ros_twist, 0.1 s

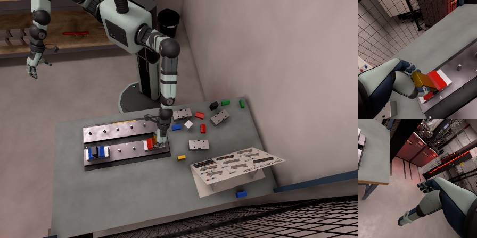R 539 -158 1178, 0 0 -100, 100 0 0, 81, tips 13 -10 103, 18 89 104, 3 90 105, -11 90 102. L 469 519 1037, 9 -33 -94, -69 -70 18, 38, tips 13 -14 104, 17 -65 105, 3 -65 106, -11 -58 103. Base. Camera 753 757 2129, -38 -17 -91, -55 83 8

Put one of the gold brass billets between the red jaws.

right_twist: {linear: {x: 0.000, y: 0.000, z: 0.000}, angular: {x: 0.00, y: 0.00, z: 0.00}}
right_gripper: {position: 0.081}
right_thumb: {thumb_x: 0.000, thumb_y: 0.000, thumb_z: 0.000}
right_index: {index_x: 0.000, index_y: 0.000, index_z: 0.000}
right_middle: {middle_x: 0.000, middle_y: 0.000, middle_z: 0.000}
right_ring: {ring_x: 0.000, ring_y: 0.000, ring_z: 0.000}
left_twist: {linear: {x: -0.004, y: 0.012, z: -0.033}, angular: {x: 0.00, y: 0.00, z: 0.00}}
left_gripper: {position: 0.023}
left_thumb: {thumb_x: 0.000, thumb_y: 0.000, thumb_z: 0.000}
left_index: {index_x: 0.000, index_y: 0.000, index_z: 0.000}
left_middle: {middle_x: 0.000, middle_y: 0.000, middle_z: 0.000}
left_ring: {ring_x: 0.000, ring_y: 0.000, ring_z: 0.000}
cmd_vel: {linear: {x: 0.000, y: 0.000}, angular: {z: 0.00}}
